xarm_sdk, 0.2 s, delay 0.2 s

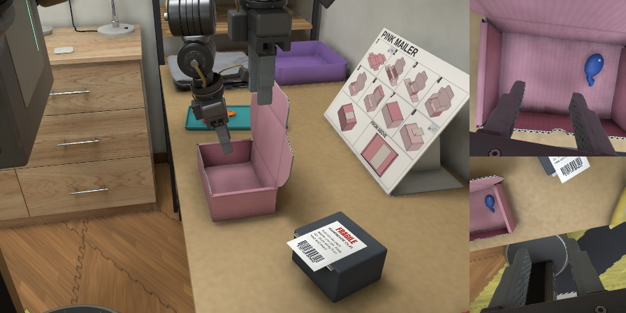R 480 -210 341, 0 0 -100, -2 -100 0, 38. L 484 43 115, 27 -3 -96, -14 -99 -1, 48. Base. Camera 306 -772 585, 20 83 -52, 97 -24 0
right.set_servo_cartesian([480.4, -210.1, 341.2, -180.0, -0.1, -1.2])
right.set_gripper_position(293)
left.set_servo_cartesian([484.0, 42.9, 114.9, -179.2, -15.6, -8.4])
left.set_gripper_position(370)
base.move(0.0, 0.0, 0.0)

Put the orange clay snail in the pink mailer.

right.set_servo_cartesian([480.4, -210.0, 341.1, -180.0, -0.1, -1.2])
left.set_servo_cartesian([481.7, 151.5, 118.2, -178.7, -10.4, -18.0])
